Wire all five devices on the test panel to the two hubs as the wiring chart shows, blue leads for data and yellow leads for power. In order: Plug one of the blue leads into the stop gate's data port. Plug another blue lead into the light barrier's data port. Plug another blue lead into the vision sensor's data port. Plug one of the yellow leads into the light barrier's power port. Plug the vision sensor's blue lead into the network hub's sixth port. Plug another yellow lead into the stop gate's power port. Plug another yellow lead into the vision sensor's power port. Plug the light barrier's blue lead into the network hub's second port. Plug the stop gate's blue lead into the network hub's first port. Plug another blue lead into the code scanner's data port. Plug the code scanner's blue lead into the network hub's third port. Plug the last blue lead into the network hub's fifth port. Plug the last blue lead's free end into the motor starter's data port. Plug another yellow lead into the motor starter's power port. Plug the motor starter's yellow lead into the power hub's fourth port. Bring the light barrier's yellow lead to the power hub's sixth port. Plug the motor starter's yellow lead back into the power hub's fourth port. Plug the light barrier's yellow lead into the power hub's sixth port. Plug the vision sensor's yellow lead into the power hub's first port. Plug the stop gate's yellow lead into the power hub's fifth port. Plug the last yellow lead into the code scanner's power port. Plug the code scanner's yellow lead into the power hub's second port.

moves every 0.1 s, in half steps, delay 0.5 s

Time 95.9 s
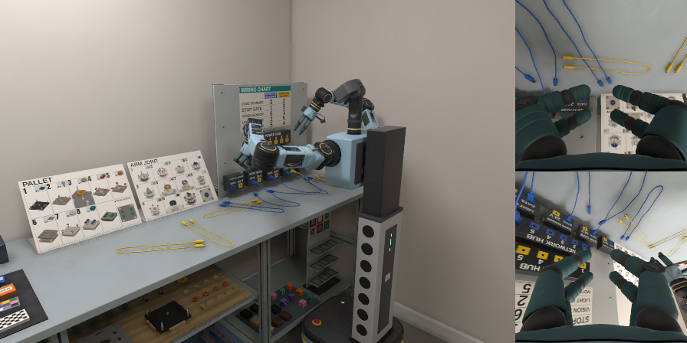C515 R554559708442581508486500401025t519480631i519520631m481520631r481480631e648534737 L482598652482597519426499433024t519520609i519480609m481479609r481520609e502566566

hold
L502504500498510498500
L507508507495520497500
L510518515493534495500
L511530517491546495500
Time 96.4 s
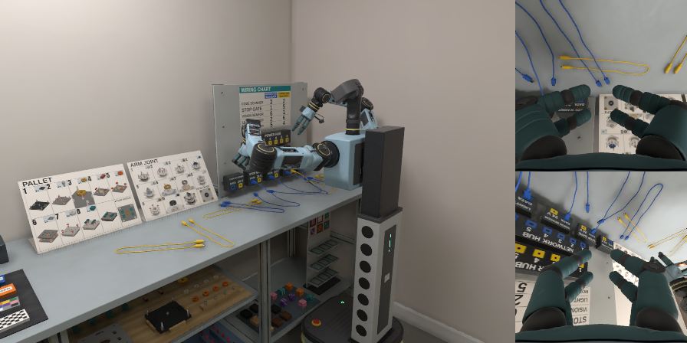C515 R553559707442581508486500401025t519480631i519520631m481520631r481480631e648534737 L481598651482597519426500433024t519520609i519480609m481479609r481520609e501566566

L509544519489558494500
L507552521487566494500
L508558525485570494500
L508560527483574495500
L511560531483574497500e480480554
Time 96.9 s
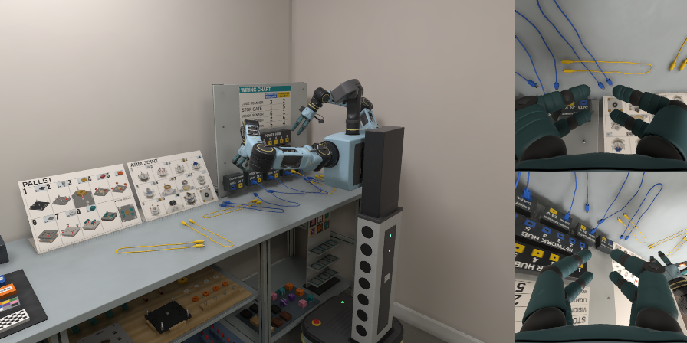C515 R552559706442581508486500401025t519480631i519520631m481520631r481480631e648534737 L481600652486597518420500440024t519520609i519480609m481479609r481520609e501565567

L511562533482576501500
L510562535482576503500
L510562535483576505500
L510560535485574506500
L510560535485572508500
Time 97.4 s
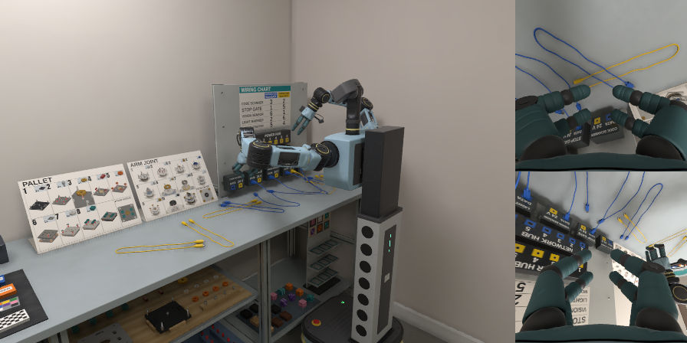C515 R552559706442581509486500401025t519480631i519520631m481520631r481480631e648534737 L483611656498599512402500482024t519520609i519480609m481479610r481520609e498564574

L509558533487568508500e490496562
L509554533489562508500
L508556527491554509500
L508560523493546509500
L504560515497532507500
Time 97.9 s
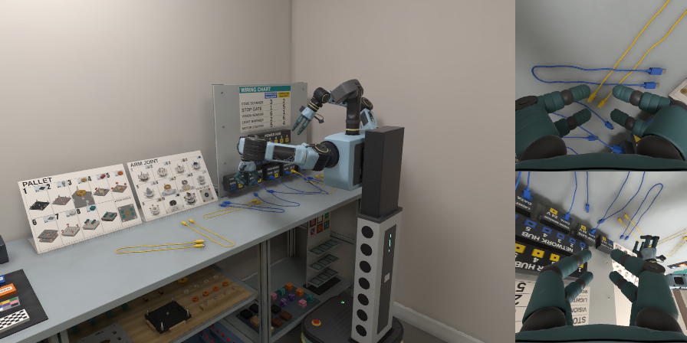C515 R552559706442581509486500401025t519480631i519520631m481520631r481480631e648534737 L485624663500600499407501537024t519520609i519480609m481479610r481520609e494561587

L502554510499520504500
L501536504
hold
hold
hold
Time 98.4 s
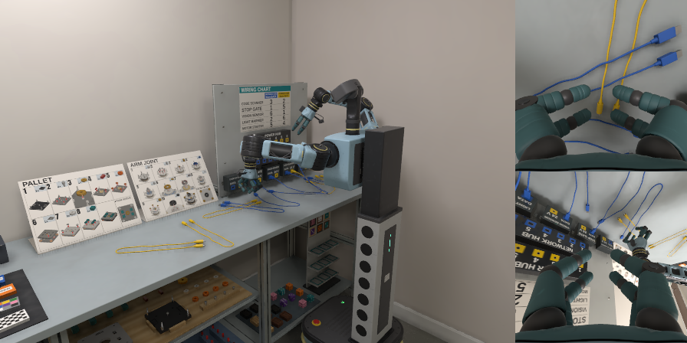C515 R552559706442581509486500401025t519480631i519520631m481520631r481480631e648534737 L486637669492599491432501573024t519520609i519480609m481479610r481520609e492561599

hold
L507516505
L511532508500498500500
L513546508
L511548504500498502500e499510522
